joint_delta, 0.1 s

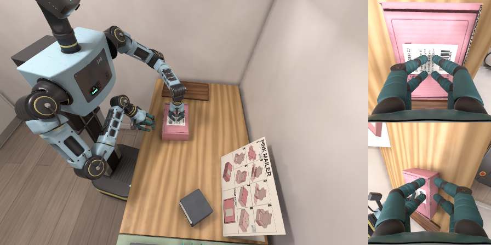R joints 30 19 -85 127 -2 -98 -108, 316 33 156, 55 16 -82, -79 -21 -58, 15, tips 18 -15 131, 19 16 131, -19 15 131, -19 -16 131. L joints 33 41 -53 106 50 -94 65, 419 181 103, 0 0 -100, -96 -27 0, 7, tips 19 12 131, 19 -11 131, -19 -11 131, -19 11 131. Torso joints 811. Base. Camera 600 -487 950, -12 60 -79, 96 27 6

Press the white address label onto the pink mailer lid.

R504553508546503504498499t500500499i500500501r500500499 L492496494484491517493501t500501500i500500500m500500500r500501500 B500500500
